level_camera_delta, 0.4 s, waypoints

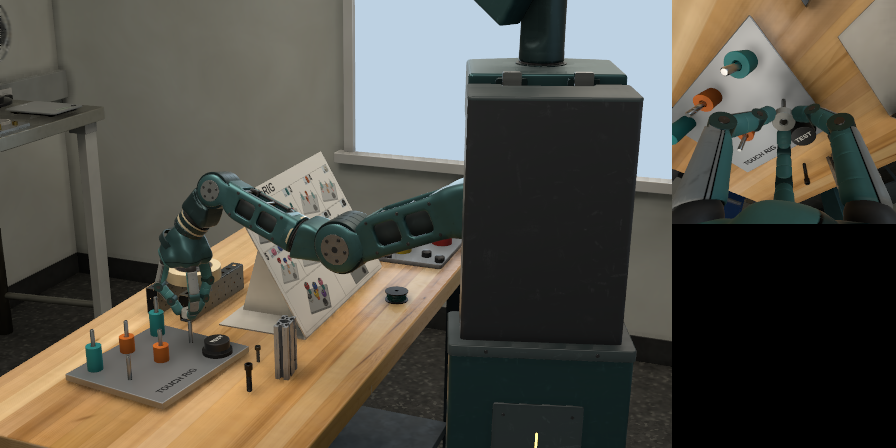R -281 695 1641, 0 100 0, 99 0 -15, 22, tips 0 -20 151, 17 10 152, -17 10 151. Base. Camera 780, 0 31 95, 100 1 0

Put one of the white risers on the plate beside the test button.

R501526499500500500485t500511495i484490491m513491493 B500500500
